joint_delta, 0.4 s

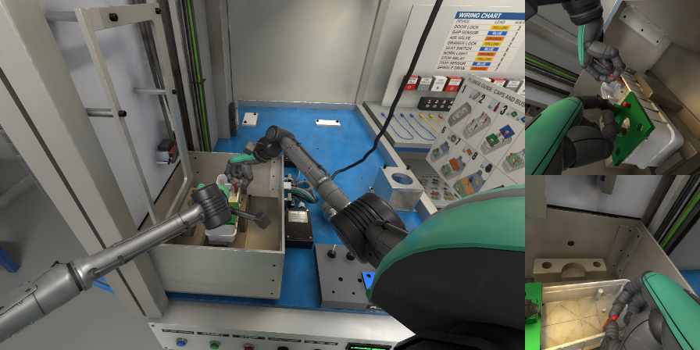R joints 43 31 -10 56 61 -69 -24, 609 -332 947, -8 30 -95, 96 28 1, 0, tips 18 36 106, 19 54 108, 6 43 69, -10 40 61, -21 40 55. L joints 72 -8 -92 69 24 -61 47, 512 -209 973, 34 15 -93, -74 65 -16, 0, tips 33 -78 95, 29 -110 121, 5 -40 64, -10 -37 59, -22 -38 54. Torso joints 364. Base. Head -36 36. Camera 82 -50 1437, 65 -47 -60, -58 -81 2

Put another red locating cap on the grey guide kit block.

R507504500505500489507500t502514492i503485490m500500495r500501495l500501497 L499490498479518500481500t500500500i503508503m500500500r500500501l500500500 B500500500
